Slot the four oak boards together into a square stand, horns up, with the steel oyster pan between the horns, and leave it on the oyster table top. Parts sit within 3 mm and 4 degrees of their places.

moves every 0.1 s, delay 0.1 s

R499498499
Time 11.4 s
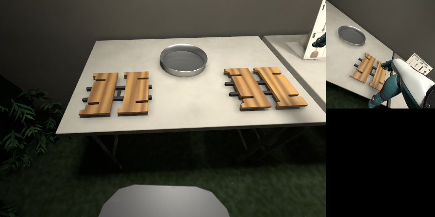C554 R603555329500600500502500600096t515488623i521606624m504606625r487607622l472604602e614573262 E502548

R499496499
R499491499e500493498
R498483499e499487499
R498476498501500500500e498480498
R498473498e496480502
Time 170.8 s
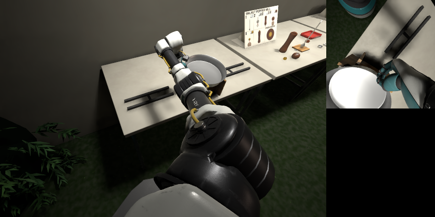C551 R532634430572558538445581481000t517548622i522560624m506561624r489543556l478541551e521589341 E445550

hold
hold
hold
hold
R501496495
hold
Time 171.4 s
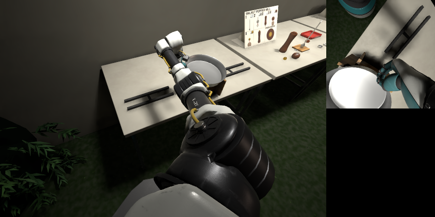C551 R532634430572558538444581481000t517548622i522560624m506561624r489543556l478541551e521589341 E445550

R501496495
Rt502533478
hold
hold
hold
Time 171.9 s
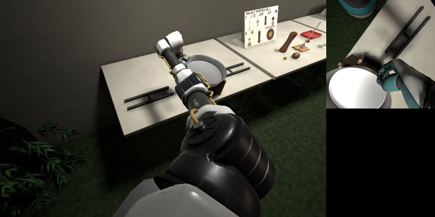C551 R532633430572558538444581481000t517548622i522560624m506561624r489543556l478541551e522590341 E445550

R500497497501500497500
hold
R499498498500500497500
R500499498
R499500498500500497500
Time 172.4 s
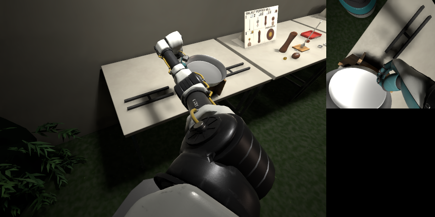C551 R532634430572558538445581481000t516548622i522560624m506561624r489543556l478541551e519589342 E445550

R499500498500500497500
R499499499
R500499498500500497500
R500499498500500497500
R499499497500500497500
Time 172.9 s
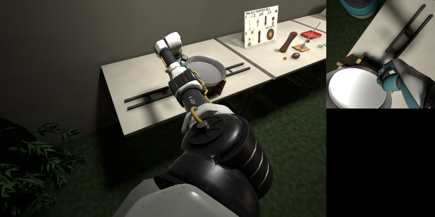C551 R532635431573557537447582479000t516548622i522560624m506561624r489543556l478541551e514586343 E445550

R499499498500500497500
R500499498500500497500t502533478
R500499497500500497500e476463511
R498498495500500497500e480464509
R496497494500499498500
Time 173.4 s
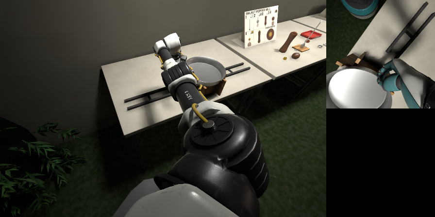C551 R532638432574557536448582478000t516548622i522560624m506562624r489543556l478541551e505574346 E445550

R497498493
hold
R500497494501499498500
hold
R499497494500499498500e502506501
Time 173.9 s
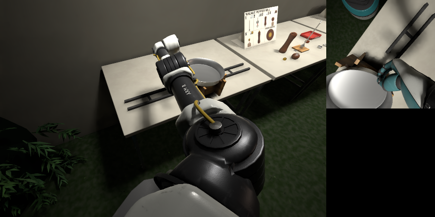C551 R531639432574557536448582477000t515548622i522560624m506562624r489543556l478541551e504572346 E445550

R498496494e505516499
Re507520498
R499496495
hold
hold
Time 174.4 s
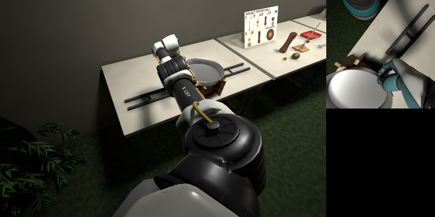C551 R531639432574557536449582476000t515548622i522560624m506562624r489543556l478541551e505576345 E445550

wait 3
R501496495
R502496495e503503500
hold
R502496494
hold
hold
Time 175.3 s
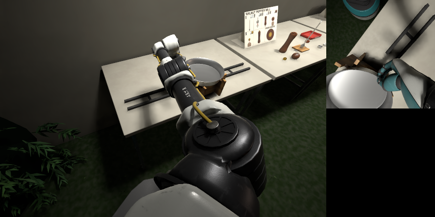C551 R531638431574557536449582476000t515548622i522560624m506562624r489543556l478541551e506577345 E445550

hold
R501495495
R502495495
R503496494e505508499
R503497493e507510499
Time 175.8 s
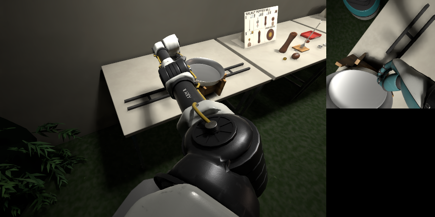C551 R532638431574557536449582476000t515548622i522560624m506562624r489543556l478541551e508579345 E445550

Re507510498
R502496493
hold
R502496494
R502497494
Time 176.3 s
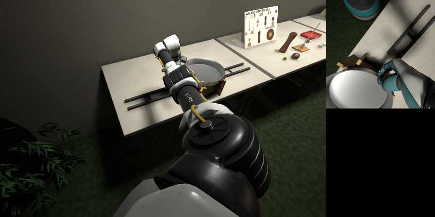C551 R532638431574557536449582476000t515548622i522560624m506562624r489543556l478541551e511584344 E445550

R502498495
hold
hold
hold
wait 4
R499497494
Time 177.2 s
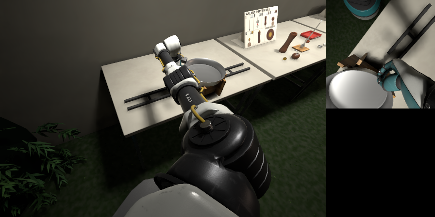C551 R533639431574557536449582476000t515548622i522560624m506562624r489543556l478541551e511584344 E445550

hold
hold
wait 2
R500497495
R501498495
R501498495
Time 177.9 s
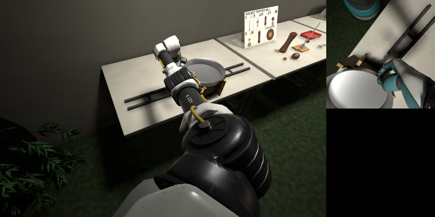C551 R532639430574557536449582476000t515548622i522560624m506562624r489543556l478541551e512585343 E445550

R501498495
R501498495
hold
R500497496
hold
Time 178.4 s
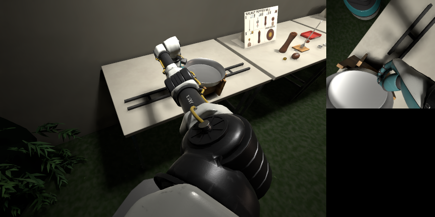C551 R533640430574556536449583476000t515548622i522560624m506562624r489543556l478541551e512586343 E445550

R500497496
hold
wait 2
R501497496500500500500t500518491i499491497m500494498
Rt501500500i500499500m500499500
Rt500498500i500502500m500502500
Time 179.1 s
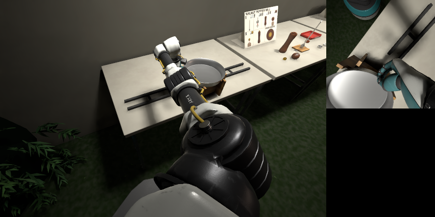C551 R533640430574557536448582476000t515548622i522560624m506562624r489543556l478541551e512585343 E445550

Rt500496500i500504500m500505500
Rt500482500i500511500m500512500r500499502l500500502
Rt500470501i500521501m500515501r500498506l501499504
Rt500476501i501515501m500509501r500499504l500499503
Rt500488501i501504501m500502501r501497504l501498505
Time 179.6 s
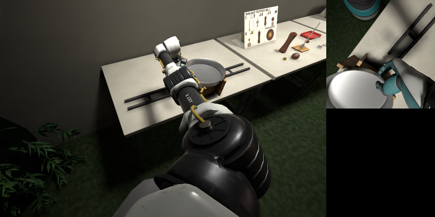C551 R533640430574556536449583476036t515525623i523577625m506575625r490542560l478541554e511585344 E445550

Ri501495500r501498504
Rr500499505l501499504
Ri500498500
hold
hold
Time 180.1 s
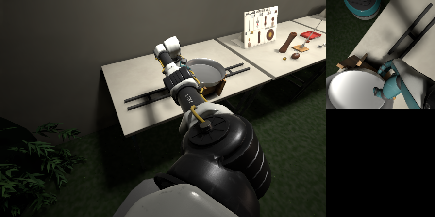C551 R533640430574556536449583476041t515519624i524575625m506575625r490540566l479539559e511585344 E445550

R497496495t500487500i500512500m500512500
R493493493t500475500i500524500m500524500
R489490490t500473500i500526500m500529500
R487488489t500480498
R484487489i500508498
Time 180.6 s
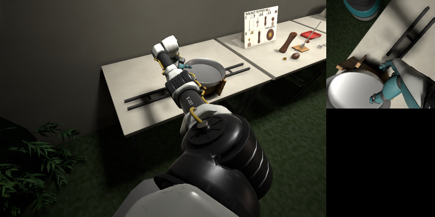C551 R529637428574556536449583476096t515491624i524602625m506604626r490540566l479539559e514589342 E445550

R481487489t500497499
R479487488
R480487488i500501500
R479488489
R479490489
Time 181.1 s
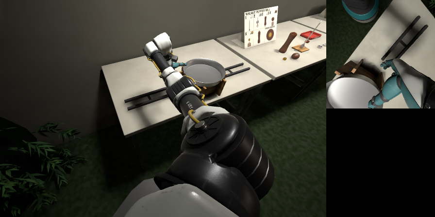C551 R518632423574556536449583476096t515488623i524606624m506606625r490540566l479539559e514593340 E445550

R478492488
R478493488
R478494489
R477494490
R477495491501500499500
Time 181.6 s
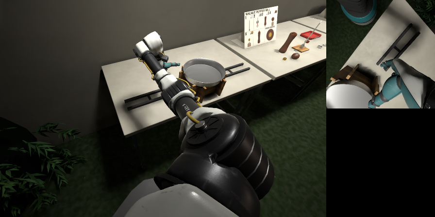C551 R508630419574556536449583476096t515488623i524606624m506606625r490540566l479539559e508595338 E445550

R476496491
R476497492501501498500
R477497493
R476497494501500498500
R476497495501499498500
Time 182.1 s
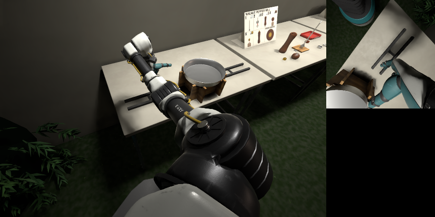C551 R496629416576554536451584477096t515488623i524606624m506606625r490540566l479539559e499595336 E445550

R476498495501500498500
R478498496501500498500
R483498496501500498500
R489498497
R494498498501500499500
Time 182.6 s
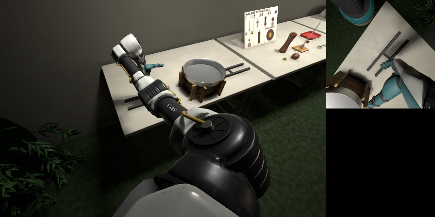C551 R487629415577551537454586478096t515488623i524606624m506606625r490540566l479539559e489591335 E445550

R499498498
hold
hold
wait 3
R500499500
hold
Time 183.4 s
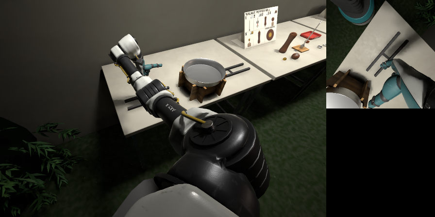C551 R486629415578550538454586479096t515488623i524606624m506606625r490540566l479539559e488591335 E445550

R500498500
hold
R501498498
hold
hold
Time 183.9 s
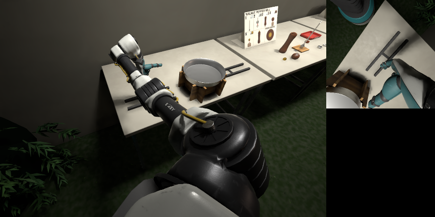C551 R486629416578550538454586479096t515488623i524606624m506606625r490540566l479539559e488590335 E445550

hold
hold
hold
hold
hold
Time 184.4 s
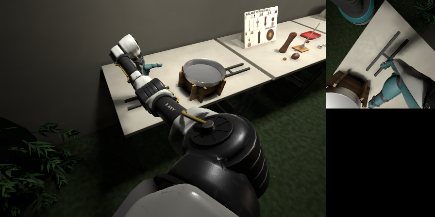C551 R486629416578550538454586479096t515488623i524606624m506606625r490540566l479539559e488590335 E445550

hold
hold
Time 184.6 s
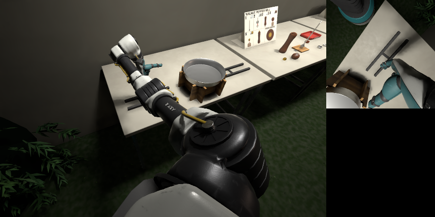C551 R486629416578550538454586479096t515488623i524606624m506606625r490540566l479539559e488590335 E445550

hold
hold
hold
hold
hold
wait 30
done
